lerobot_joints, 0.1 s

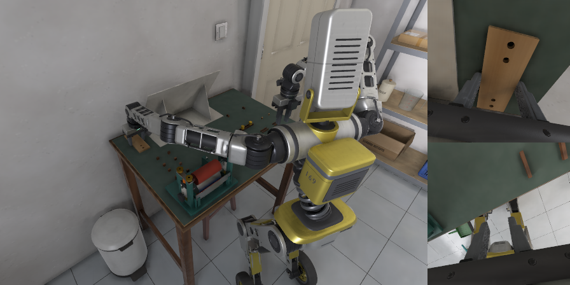R joints 133 20 -101 123 128 -75 88, 259 -27 212, 0 0 -100, 10 -100 0, 32. L joints 89 50 -111 33 -73 63 2, 567 568 25, 24 9 -97, -35 94 0, 57. Torso joints 338. Base. Camera -427 557 805, 71 -28 -65, -36 -93 2
{"right_j1.pos": 133.5, "right_j2.pos": 20.4, "right_j3.pos": -100.7, "right_j4.pos": 123.1, "right_j5.pos": 128.3, "right_j6.pos": -74.7, "right_j7.pos": 87.5, "right_grip.pos": 29, "left_j1.pos": 89.0, "left_j2.pos": 50.3, "left_j3.pos": -110.6, "left_j4.pos": 33.3, "left_j5.pos": -72.8, "left_j6.pos": 62.8, "left_j7.pos": 1.7, "left_grip.pos": 52, "t1.pos": 337.8, "forward.pos": 0.0, "left.pos": 0.0, "turn_left.pos": 0.0}

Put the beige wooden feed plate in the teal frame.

{"right_j1.pos": 133.5, "right_j2.pos": 20.4, "right_j3.pos": -100.7, "right_j4.pos": 123.2, "right_j5.pos": 128.3, "right_j6.pos": -74.7, "right_j7.pos": 87.6, "right_grip.pos": 29, "left_j1.pos": 91.4, "left_j2.pos": 52.4, "left_j3.pos": -111.2, "left_j4.pos": 37.3, "left_j5.pos": -74.1, "left_j6.pos": 63.6, "left_j7.pos": 2.8, "left_grip.pos": 43, "t1.pos": 337.9, "forward.pos": 0.0, "left.pos": 0.0, "turn_left.pos": 0.0}
